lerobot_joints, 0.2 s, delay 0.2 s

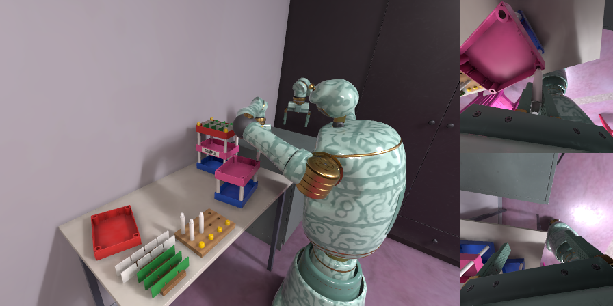R joints 146 77 -105 116 -124 141 -124, 398 -384 302, 0 0 -100, -94 -34 0, 110. L joints 118 -6 -93 70 -111 130 -5, 449 -60 234, -23 16 -96, -59 -81 0, 17. Torso joints 226. Base. Camera -13 863 679, 52 -75 -42, -81 -58 4
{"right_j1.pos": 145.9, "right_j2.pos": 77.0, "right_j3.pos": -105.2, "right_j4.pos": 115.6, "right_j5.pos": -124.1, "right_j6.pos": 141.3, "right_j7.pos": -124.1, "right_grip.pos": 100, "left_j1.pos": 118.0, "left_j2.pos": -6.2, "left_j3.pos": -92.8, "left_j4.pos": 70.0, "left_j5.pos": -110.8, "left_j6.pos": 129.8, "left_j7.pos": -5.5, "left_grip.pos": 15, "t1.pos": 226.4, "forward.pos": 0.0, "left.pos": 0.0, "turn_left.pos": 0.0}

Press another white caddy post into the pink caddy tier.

{"right_j1.pos": 145.9, "right_j2.pos": 77.0, "right_j3.pos": -105.2, "right_j4.pos": 115.6, "right_j5.pos": -124.1, "right_j6.pos": 141.3, "right_j7.pos": -124.1, "right_grip.pos": 100, "left_j1.pos": 117.4, "left_j2.pos": -6.8, "left_j3.pos": -93.9, "left_j4.pos": 68.6, "left_j5.pos": -110.8, "left_j6.pos": 129.7, "left_j7.pos": -6.5, "left_grip.pos": 0, "t1.pos": 226.4, "forward.pos": 0.0, "left.pos": 0.0, "turn_left.pos": 0.0}
